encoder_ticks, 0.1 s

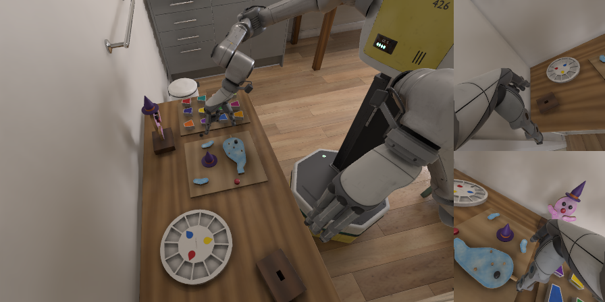R joints 35 58 -36 107 -140 69 -113, 620 -256 77, 5 20 -98, 96 -27 0, 65, tips 9 -6 134, 16 104 137, 7 47 80, -11 44 71. L joints 42 31 -14 122 30 -116 40, 631 238 277, 0 0 -100, -100 0 0, 104, tips 9 10 133, 25 -112 135, 6 -113 135, -11 -113 131. Torso joints 742. Camera 886 307 689, -29 -57 -77, -85 52 -7
2441,2708,1633,3263,452,2830,760,65,9,-6,134,16,104,137,7,47,80,-11,44,71,2527,2396,1885,3440,2392,732,2502,104,9,10,133,25,-112,135,6,-113,135,-11,-113,131,742

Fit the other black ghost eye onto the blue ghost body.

2422,2703,1656,3259,439,2827,776,53,11,4,134,16,98,136,6,47,80,-11,43,71,2527,2395,1884,3440,2392,733,2501,104,9,10,133,25,-112,135,6,-113,135,-11,-113,131,743
